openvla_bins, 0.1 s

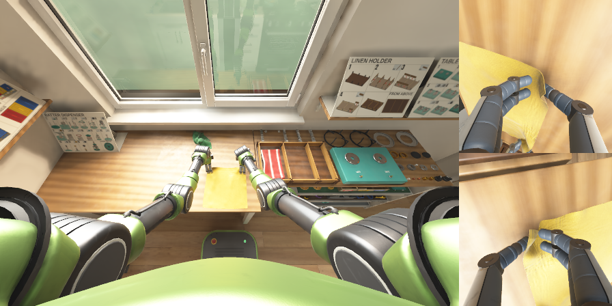R 93 123 1069, 5 75 66, -14 66 -74, 12, tips 0 -15 144, 12 13 146, -12 14 146. L -134 117 1069, 11 75 65, -6 -65 76, 12, tips 0 15 144, 12 -14 146, -12 -15 145. Base. Head 0 58. Camera 1780, 0 -53 -85

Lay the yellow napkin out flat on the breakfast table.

129 127 129 136 128 127 81 128 128 128 128 130 128 128 128 128 128 127 129 135 127 128 80 128 128 128 128 127 128 128 128 128 128 128 128 128 128
